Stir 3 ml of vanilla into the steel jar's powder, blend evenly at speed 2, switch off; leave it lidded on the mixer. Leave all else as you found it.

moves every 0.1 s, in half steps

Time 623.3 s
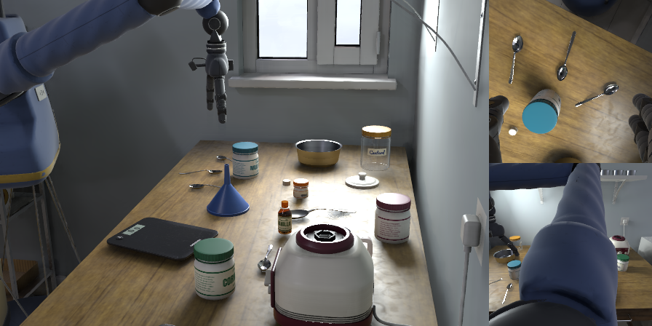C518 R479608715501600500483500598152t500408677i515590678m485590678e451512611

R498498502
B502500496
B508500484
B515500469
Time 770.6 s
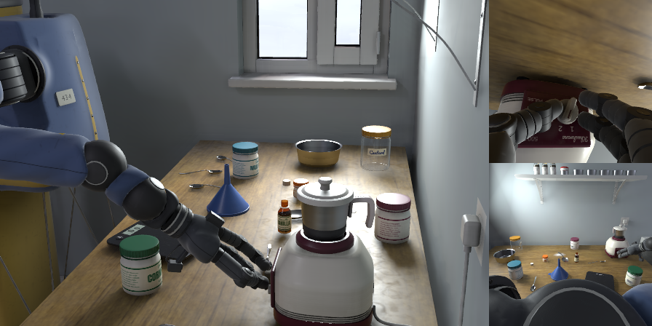C518 R505641511575565514485496599020t500478676i515520678m485521679e332565511

hold
hold
hold
hold
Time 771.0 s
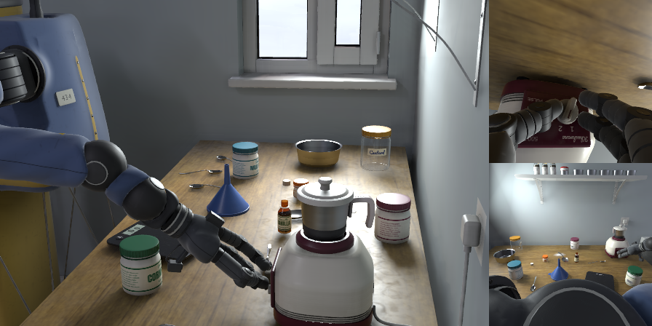C518 R505641511575565514485496599020t500478676i515520678m485521679e332565511

Rt500501500i500499500m500497499
Rt500505500i500495500m500494499
Rm500494500
Rt500505500i500495500m500495500
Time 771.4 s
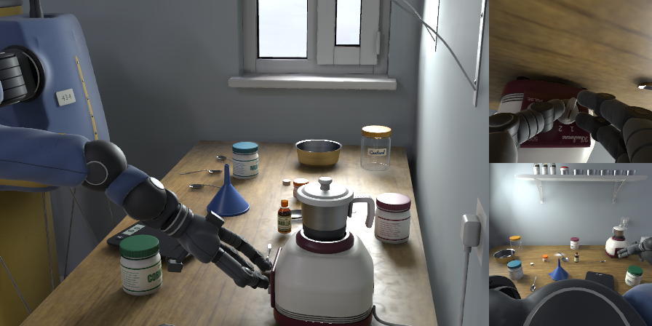C518 R505641511575565514485496599012t500482676i515517678m485516678e332565511

Rt500505500i500495500m500495500
Rt500504500i500495500m500495500
Rt500505500i500495500m500495500
Rt500505500i500495500m500495500
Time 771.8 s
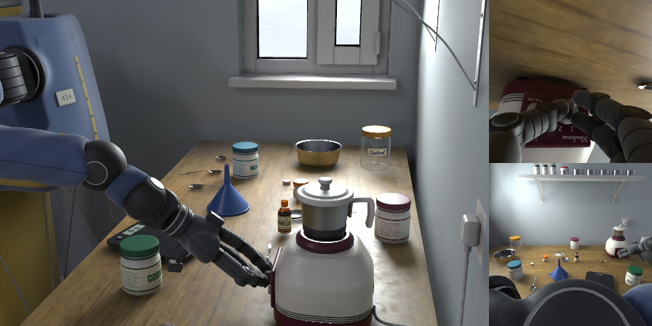C518 R505641511575565514485496599002t500486677i515511678m485512678e332565511

Rt500501500i500499500m500499500
Rt500505498i500497499m500495498
Rt500509495i500495497m500492496
Rt500512494i500492496m500490495
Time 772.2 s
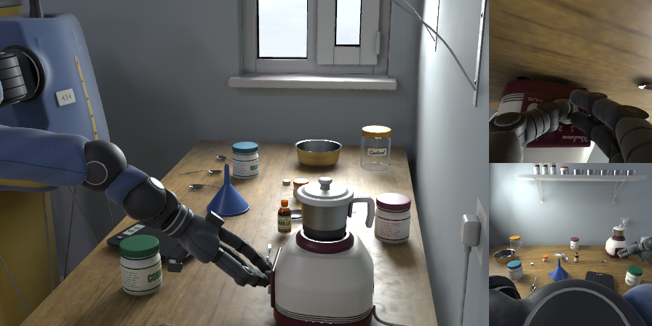C518 R505641511575565514485496599000t500488676i515507677m485511678e332565511

Ri500494497
Ri500496498m500489495
Rt500510496i500497499
hold
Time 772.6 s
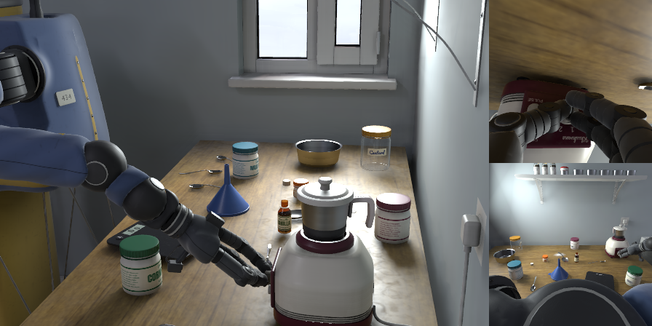C518 R505641511575565514485496599000t500490675i515503675m485511678e332565511

hold
hold
hold
R499494504492500501500
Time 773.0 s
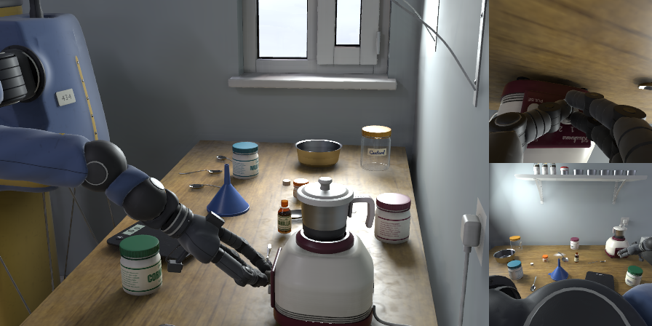C518 R505641511575565514485496599000t500490676i515503675m485511678e332565511

R499494506483500503500
R501494508473500506500
R500494510465500507500
R502492511460500508500
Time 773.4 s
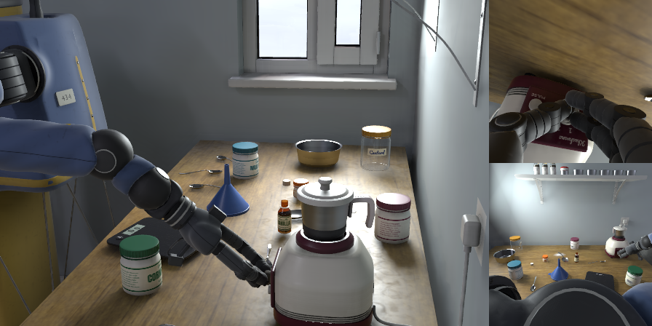C518 R505641511572569501485514598000t500490676i515503675m485510678e334564511

R502494511458500508500
R502494511458500508500
R502496511460500508500e534482501
R502496511460500508500
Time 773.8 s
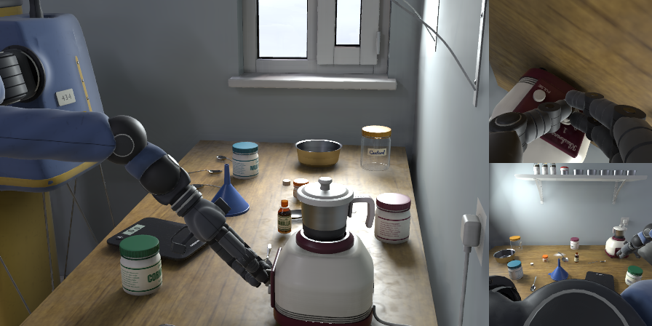C518 R505640512568570480484542589000t500490676i515503675m485510678e339561511

R502496511458500508500
R503498509458500508500
R501498508460500508500
R503500509460500508500
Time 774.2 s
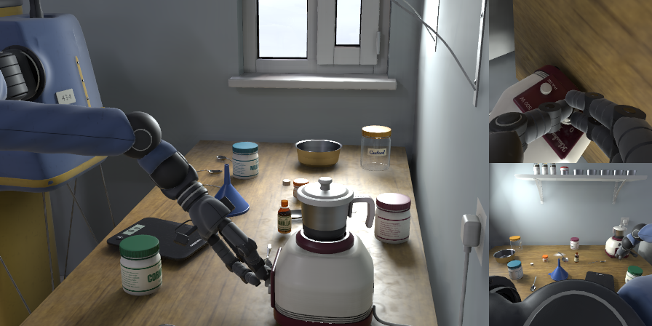C518 R505640512565565460480565573000t500490676i515503675m485511678e347559511

R503500509458500508500
R502500511460500508500e554492504
R503502509460502508500e555490509
R503502509458502508500e559494509
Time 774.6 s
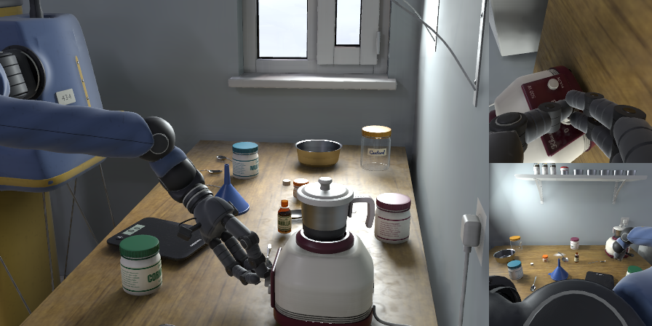C518 R505640513561554442476583551000t500490675i515503675m485511678e357557513

R503502507458500508500
R503502507458500510500
R501504506460502508500
R503504505467502507500
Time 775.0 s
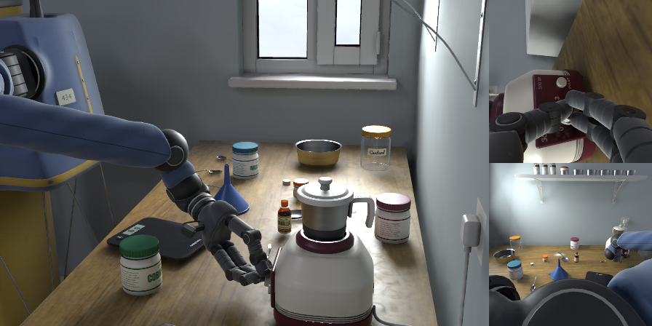C518 R505640514559537428471593525000t500491675i515503675m485511678e368557515

R502502502473500506500
hold
Rt500506497i500498499m500491497
R502500502498502500500t500502499i500499500m500497499
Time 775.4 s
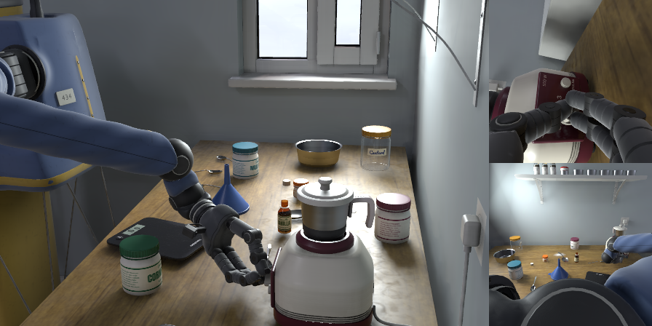C518 R505640514558530424469594514000t500491675i515503675m485511678e372557516

Rt500499500i500501500m500501500
Rt500498500i500502500m500502500
R502498500t500497500i500504500m500504500
Rt500496500i500505500m500505500
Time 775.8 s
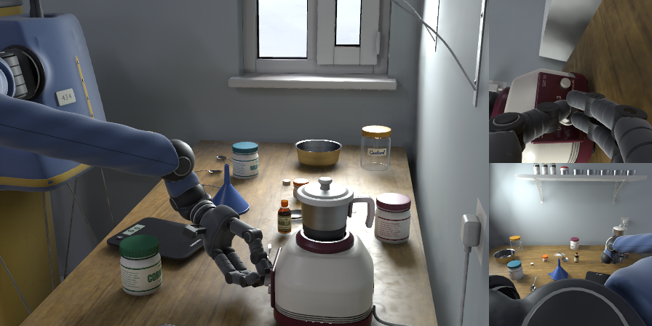C518 R506641514558529424469594513000t500488675i515505675m485513678e373558516

Rt500490501i500512502m500509500
Rt500489501i500512502m500506500
Rt500489501i500510502
Ri500506501
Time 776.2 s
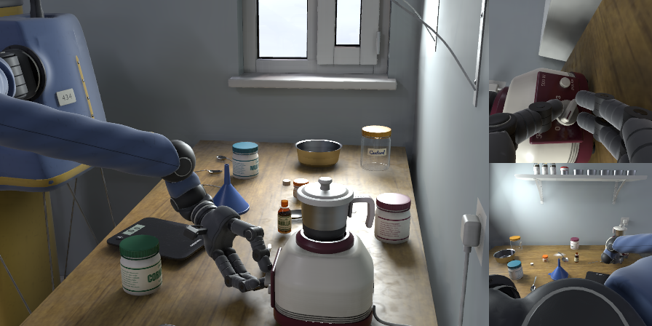C518 R506641514557530424469594513018t500477676i515517677m485520678e373558516

Rt500499501
Rt500503500
hold
hold
